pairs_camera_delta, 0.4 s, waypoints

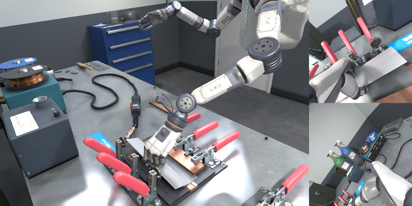R -20 -416 1133, -16 56 -81, -94 16 30, 96, tips 15 -12 123, 21 106 124, 4 106 125, -13 107 122, -28 104 102. L 3 195 740, -2 85 53, 76 -33 56, 21, tips 16 -21 124, 16 -69 124, 7 -44 62, -10 -43 56, -22 -42 51. Camera 547, -8 -89 -46

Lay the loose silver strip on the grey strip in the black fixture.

R: position x=+0 y=+0 z=+0 | L: position x=+0 y=+1 z=+1 rotation rx=+1.7 ry=+0.7 rz=-1.7 grip=+8 thumb thumb_x=+0 thumb_y=+5 thumb_z=+0 index index_x=+0 index_y=-4 index_z=+0 middle middle_x=+0 middle_y=+0 middle_z=+0 ring ring_x=+0 ring_y=+0 ring_z=+0 little little_x=+0 little_y=+0 little_z=+0
